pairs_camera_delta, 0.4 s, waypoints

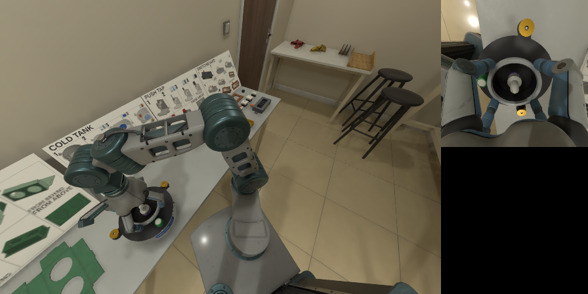R -271 208 507, -1 65 76, -18 -75 63, 107, tips 0 -62 158, 62 0 158, 0 64 157, -63 0 158. Base. Camera 680, 0 -64 -77

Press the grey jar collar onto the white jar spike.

position x=+0 y=+5 z=+8 rotation rx=+0.2 ry=+0.7 rz=+0.5 grip=-1 thumb thumb_x=+0 thumb_y=-1 thumb_z=+0 index index_x=+1 index_y=+0 index_z=+0 middle middle_x=+0 middle_y=+1 middle_z=+0 ring ring_x=-1 ring_y=+0 ring_z=+0 | base forward=+0 left=+0 turn_left=+0.0
